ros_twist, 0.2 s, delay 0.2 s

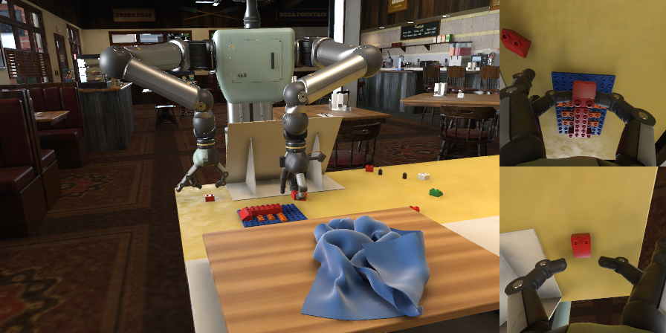R 317 -208 41, 0 0 -100, 3 -100 0, 45, tips 0 -32 129, 23 102 129, 0 30 131, -23 101 131. L 507 61 55, 0 2 -100, 100 7 0, 26, tips 0 24 128, 23 -78 145, 0 -20 130, -23 -78 145. Base. Camera 1564 -204 450, -96 11 -26, 12 99 -3

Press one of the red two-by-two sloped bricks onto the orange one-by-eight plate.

right_twist: {linear: {x: 0.000, y: 0.000, z: 0.000}, angular: {x: 0.00, y: 0.00, z: 0.00}}
right_gripper: {position: 0.045}
right_thumb: {thumb_x: 0.000, thumb_y: 0.000, thumb_z: 0.000}
right_index: {index_x: 0.000, index_y: 0.000, index_z: 0.000}
right_middle: {middle_x: 0.000, middle_y: 0.000, middle_z: 0.000}
right_ring: {ring_x: 0.000, ring_y: 0.000, ring_z: 0.000}
left_twist: {linear: {x: 0.002, y: -0.021, z: -0.054}, angular: {x: 0.03, y: 0.03, z: 0.04}}
left_gripper: {position: 0.011}
left_thumb: {thumb_x: 0.000, thumb_y: 0.000, thumb_z: 0.000}
left_index: {index_x: 0.000, index_y: 0.000, index_z: 0.000}
left_middle: {middle_x: 0.000, middle_y: 0.000, middle_z: 0.000}
left_ring: {ring_x: 0.000, ring_y: 0.000, ring_z: 0.000}
cmd_vel: {linear: {x: 0.000, y: 0.000}, angular: {z: 0.00}}
